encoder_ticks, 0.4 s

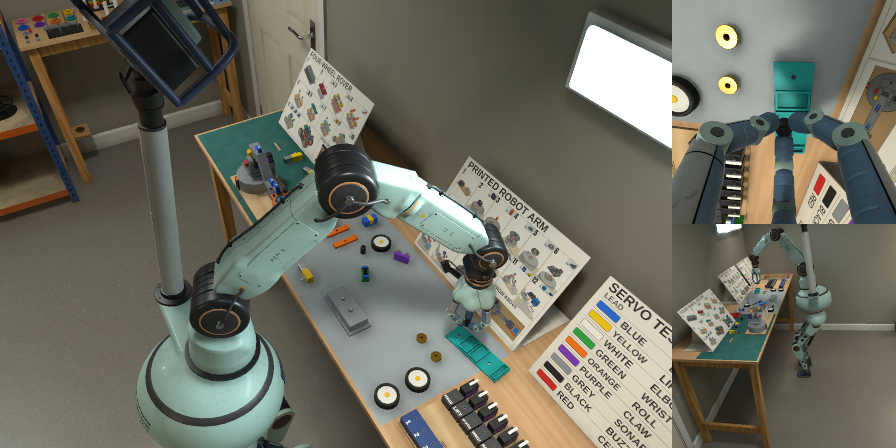R joints 22 30 93 4 49 -4, 483 -202 953, 1 -1 -100, 94 -35 1, 11, tips 0 -13 146, 12 7 146, -12 7 146. Torso joints 279. Base. Camera -142 -716 2008, 34 63 -70, 88 -48 -1
2301,2390,3111,2089,2604,2006,11,0,-13,146,12,7,146,-12,7,146,279,0,0,2048

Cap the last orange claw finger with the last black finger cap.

2174,2278,3285,2068,2537,2027,0,0,-10,145,7,4,144,-8,5,144,279,0,0,2048
